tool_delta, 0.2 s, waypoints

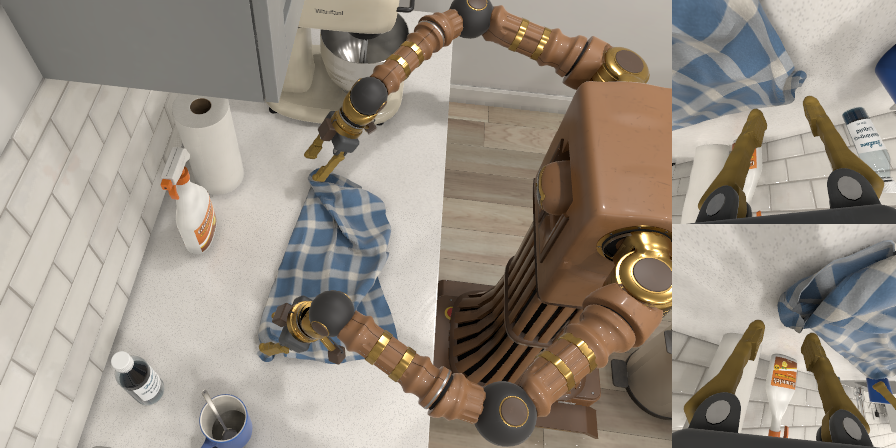R -37 1051 779, -51 85 -16, 30 0 -95, 48. L -107 1052 394, -50 85 16, -31 0 -95, 48. Camera 1118, 0 86 51, 100 0 0

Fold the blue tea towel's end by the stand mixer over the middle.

R505515483502503503500 L514493477500503499500
